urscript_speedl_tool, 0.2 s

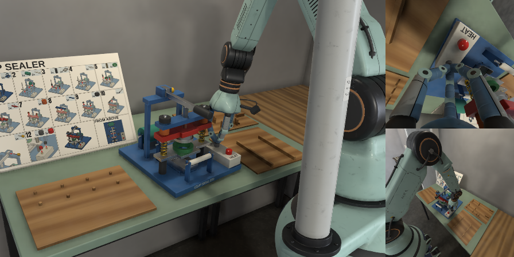R 114 492 988, -11 99 -9, -74 -15 -65, 0, tips 0 -6 146, 6 4 146, -5 3 147. Base. Camera 571, 3 43 90, 100 -7 0

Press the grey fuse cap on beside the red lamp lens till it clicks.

speedl(in_tool([0.000, -0.001, 0.015, 0.00, 0.00, 0.00]), a=5)
rq_move(207)
set_thumb([0.000, -0.015, 0.016])
set_index([0.016, 0.007, 0.022])
set_middle([-0.016, 0.013, 0.022])
set_base([0.000, 0.000, 0.00])
